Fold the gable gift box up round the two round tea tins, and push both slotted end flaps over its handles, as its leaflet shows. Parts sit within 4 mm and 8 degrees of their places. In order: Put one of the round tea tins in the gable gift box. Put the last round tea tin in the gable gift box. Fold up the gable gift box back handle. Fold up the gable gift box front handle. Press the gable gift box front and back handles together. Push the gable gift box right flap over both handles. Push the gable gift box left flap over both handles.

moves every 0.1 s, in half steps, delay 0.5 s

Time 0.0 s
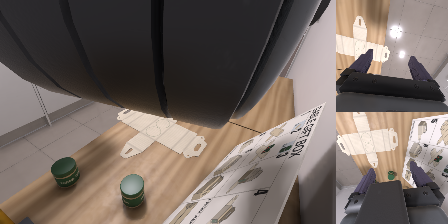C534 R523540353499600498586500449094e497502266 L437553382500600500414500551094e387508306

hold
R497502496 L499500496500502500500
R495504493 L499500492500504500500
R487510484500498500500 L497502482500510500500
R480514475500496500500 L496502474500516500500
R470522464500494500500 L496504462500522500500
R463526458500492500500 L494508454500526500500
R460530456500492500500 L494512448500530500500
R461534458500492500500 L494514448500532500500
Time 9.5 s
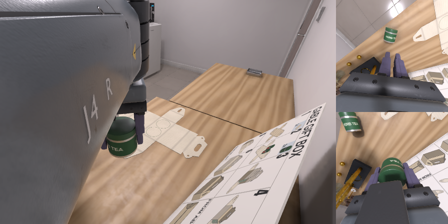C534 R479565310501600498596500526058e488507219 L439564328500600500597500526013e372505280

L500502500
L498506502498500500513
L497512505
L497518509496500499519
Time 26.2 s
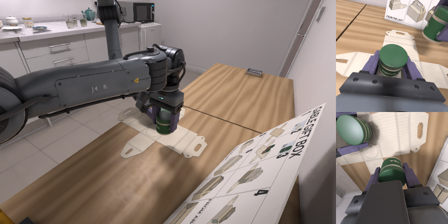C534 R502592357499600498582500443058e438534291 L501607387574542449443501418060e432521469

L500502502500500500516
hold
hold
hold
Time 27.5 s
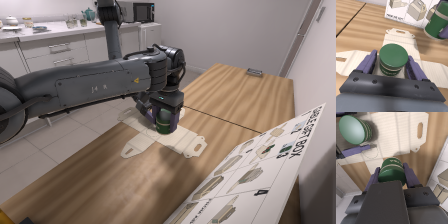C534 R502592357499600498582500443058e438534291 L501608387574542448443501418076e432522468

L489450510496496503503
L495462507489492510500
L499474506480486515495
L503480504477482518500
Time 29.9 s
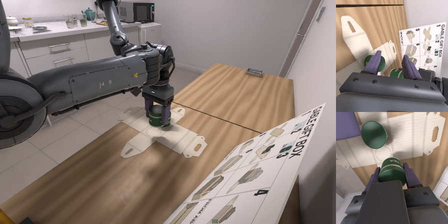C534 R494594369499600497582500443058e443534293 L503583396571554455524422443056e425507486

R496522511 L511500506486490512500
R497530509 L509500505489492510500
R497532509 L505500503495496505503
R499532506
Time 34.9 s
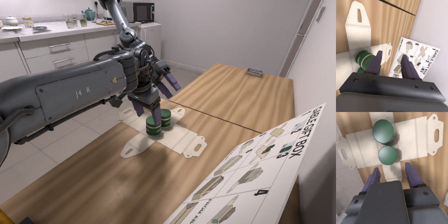C534 R487591365518596523582499443063e451527264 L509583397566560455550420466050e428506486

R497510470522500484495 L526516463515500520500
R495510472522500484500 L526516463513500520494
R496510478518500487495 L527516465514500522500
R497510482514500490500 L524516464516500522491
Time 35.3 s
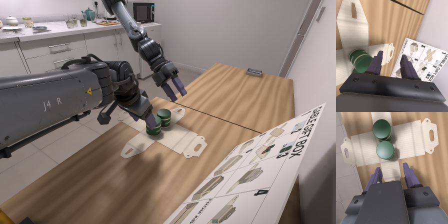C534 R485591358529586541582500442053e454518250 L516585390556574462561432458040e436511481

R498508488511500492495 L524516464515500520500
R496504490505500495500 L522518462513500520497
R497502496502500498495 L520516462514500522500
L519516458514500522500
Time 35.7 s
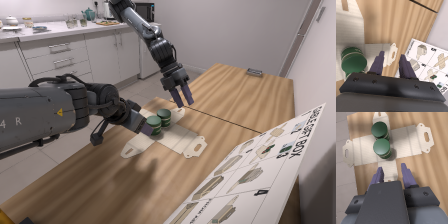C534 R484593353537577552582500442043e452512243 L521588383545584469569445453034e448518471

R500500500500500500497 L519518454513500520500
L520520450515500518496
L520524448515500518500
L522526450513500520500
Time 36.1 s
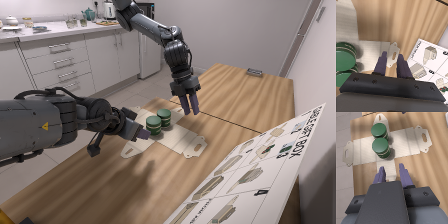C534 R484594350540572556582499442033e451511242 L526591374531593479576462448028e459524454

L519530456513500520500
R500500502 L512532462513500518497
L505534471511500516500
L503534481510500513500
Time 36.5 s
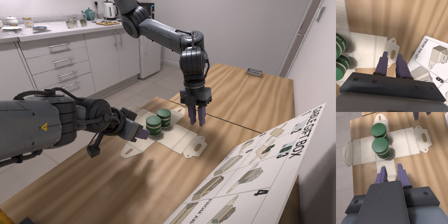C534 R484594350540572556582499442030e451511242 L531596363517598489581479445024e470525433

L503536491
L503534493
L500526498500500500500
L502514498
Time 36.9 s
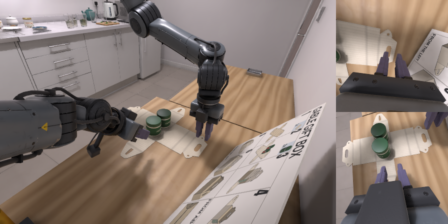C534 R484594351540572556582499442030e451511242 L534603355503600498582496443021e480519414

hold
hold
hold
L498502500
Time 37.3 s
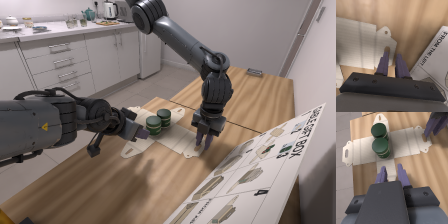C534 R484594351540572556582499442030e451511242 L534610353500600500582500443021e483515407

L498504500
L498508500
L498510498
L498512498
L500512500
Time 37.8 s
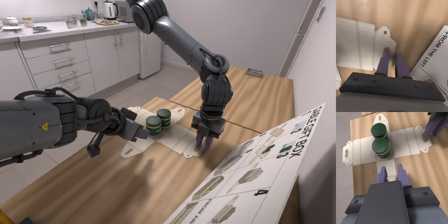C534 R484594351540572556582499442030e451511242 L534611353500600500582500443021e483515407

L500508500
L502504498
hold
hold
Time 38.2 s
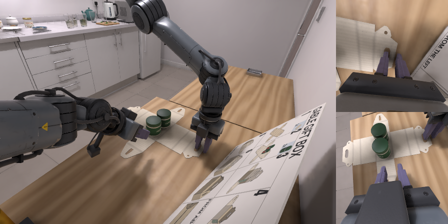C534 R484594351540572556582499442030e451511242 L534613353500600500582500443021e483515406

L500504498500500500497
hold
hold
hold
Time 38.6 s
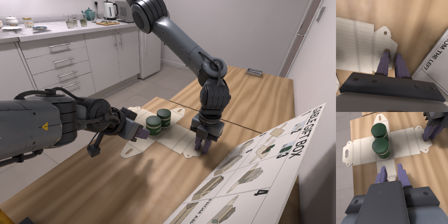C534 R484594351540572556582499442030e451511242 L534614353500600500582500443021e483514405

L498504500500498500497
hold
L498504500500500500497
hold
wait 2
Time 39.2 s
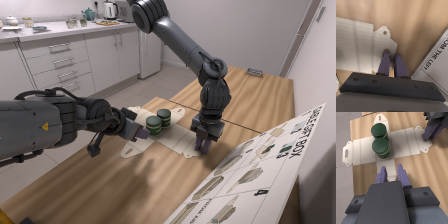C534 R484594351540572556582499442030e451511242 L534614353500600500582500443014e483514405

L498500500
L498496500497500496500
L500490500495500493500
L500484502494500491500
L498478502492500489500
L496474503490500487500
L496474503490500486500
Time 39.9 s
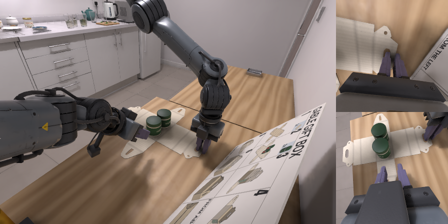C534 R484594351540572556582499442030e451511242 L534614353501600500582500443013e483515406

L496474503489500484500
L494474503487500484500
L495474505487500484500
L495474505489500484500
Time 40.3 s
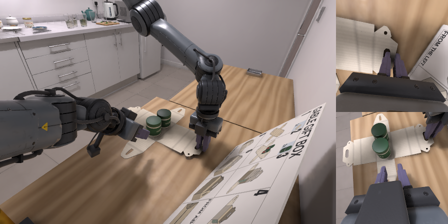C534 R484594351540572556582499442030e451511242 L534609353510599494582488443013e478520417

L495474505490500486500
L493474505490500486500
L491474506489500484500
L489476508489500484500
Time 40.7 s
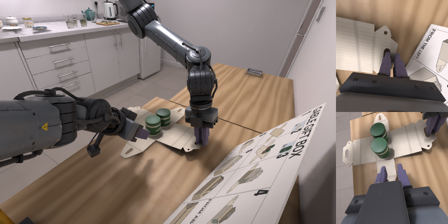C534 R484594351540572556582499442030e451511242 L533604354521597486580475445013e473523429

L489478508490500486500
L491480508490500487500
L493482505492500489500
L495488505495500493500
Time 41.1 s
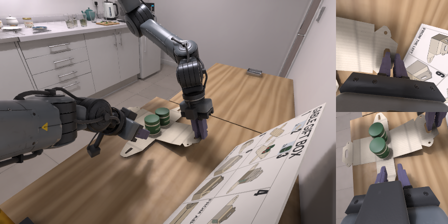C534 R484594351540572556582499442030e451511242 L531598355532592479576461448013e469524441

L496494503497500496500
L500498500498500498497
L500500500
hold
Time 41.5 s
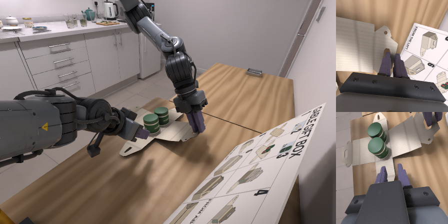C534 R484594351540572556582499442030e451511242 L529593357542586472571450451013e467522450

hold
L500500500500500500497
hold
hold
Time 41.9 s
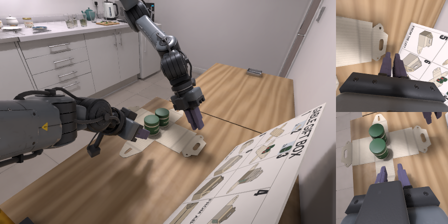C534 R484594351540572556582499442030e451511242 L528592357544585470570447452011e466522451

R501498506502500500503 L502502500502500502500
R500498512502500500494 L502502498503500504507
R501496520504500497500 L503502495505500507500
R501494530506500497488 L505504495508500513508
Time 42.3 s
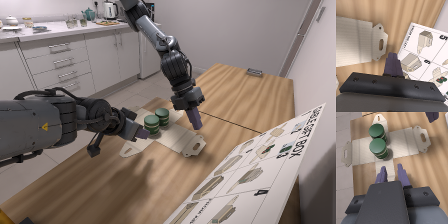C534 R484594351540572556582499442030e451511242 L528592357544585470570447452000e466522451

R502492538505500495500 L509508494511500516500
R506492546507500495489 L509510494515500520510
R506494548509500494500 L507514495516500522500
R509496545509500492496 L507516495516500522504
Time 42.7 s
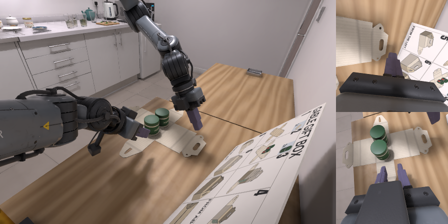C534 R484593353541571557582500442033e450512244 L529592357541587472571450451000e467522449

R511496543507500495500 L506520497516500522500
R512496538507500495495 L506522497516500522504
R514500534507500495500 L503524495516500522500
R513504528506498497500 L503526495516500522503
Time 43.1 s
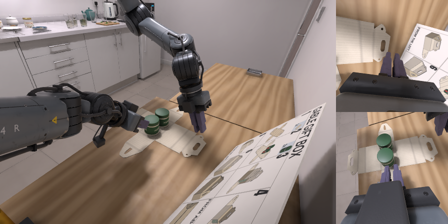C534 R485592363543566561582500442011e449517249 L531595355529594481577465447010e470524437

R512512522504498497500e513514520 L504528497513500520500
R511518516 L504528497511500516500
R506516511 L502530500508500509500
R503510506 L502532498
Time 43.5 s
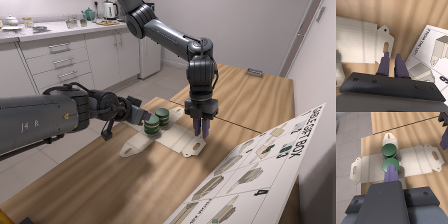C534 R487591371546561565582500442000e449522256 L532600355513599492581485444018e475522422

L502526498
L502516498500500500500
R500500500 L502508500
hold
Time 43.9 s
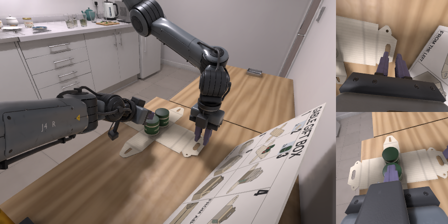C534 R489594375546559566582500443000e450524259 L533606354500600500582500443021e481518411

hold
L500502500
R500502500 L500504498
R500506500 L500508498
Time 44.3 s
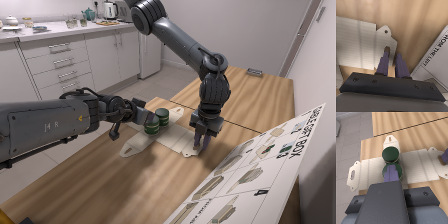C534 R490595376546559566582500443000e451524260 L533610354500600500582500443021e482516409

R500506500 L500510500
R500506500 L500512502
R500508500 L500512500
L500510500
R500510498
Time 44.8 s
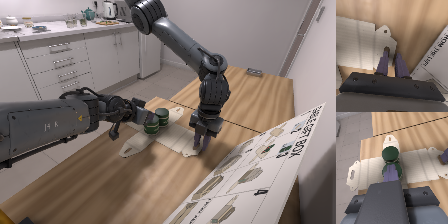C534 R489595376546559566582500443000e450525260 L533611353500600500582500443021e482516408

L500502500
hold
hold
hold
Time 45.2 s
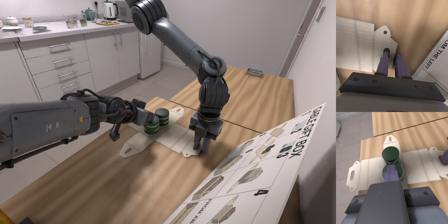C534 R490596376547558567582500443000e450525261 L533613353500600500582500443021e482516407

hold
L500500500500500500495
hold
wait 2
L498500500500500500495
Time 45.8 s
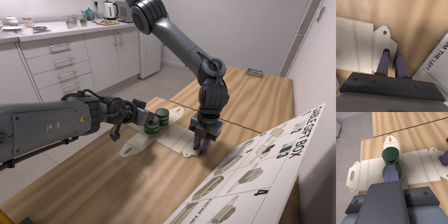C534 R490596376547558567582500443000e450525261 L533614354500600500582500443021e482516407

hold
L498502500500500500496
hold
hold
hold
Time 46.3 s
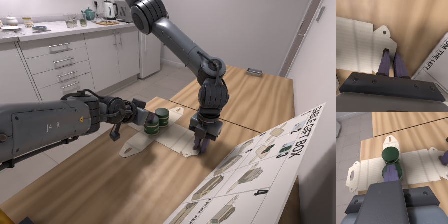C534 R490596376547558567582500443000e450525261 L533614354500600500582500443013e482516407

L500498500498500498500
L500494500497500496500
R497510496 L500486500494500491500
L500480500492500487500
L498474502487500482500
L498470502485500480500
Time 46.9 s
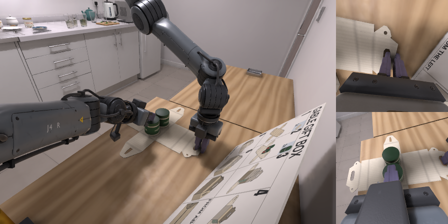C534 R490596376547558567582500443000e450525261 L533614354501600500582499443013e482516408

L496468503484500478500
L494468503484500476500
L492468503484500476500
L491468506484500478500
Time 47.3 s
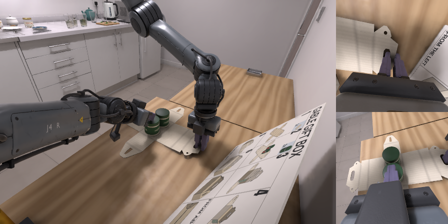C534 R490596376547558567582500443000e450525261 L533610354511599493582487444013e478521418

L489470506485500480500
L489472506487500484500
L489478506490500487500
L489484506492500489500
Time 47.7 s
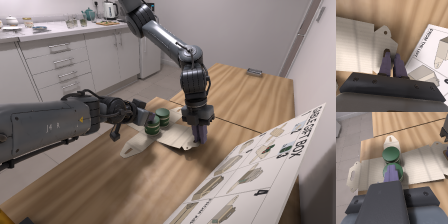C534 R490596376547558567582500443000e450525261 L531603355529594481577466447013e471524435

L490490504495500493500
L494494503498500498500
L496500501500500500500
hold
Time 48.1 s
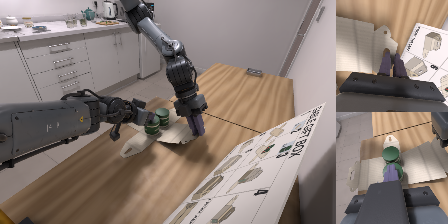C534 R490596376547558567582500443000e450525261 L529597356542587472571450451013e468522448

hold
hold
L496498503498500500500
L494496503497500496500
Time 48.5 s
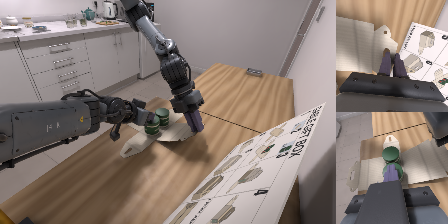C534 R490596376547558567582500443000e450525261 L528595357545584470569446452013e467522451

L492490503495500493500
L489484506492500489500
L485480509490500486500
L484476511487500484500
L482476513487500482500
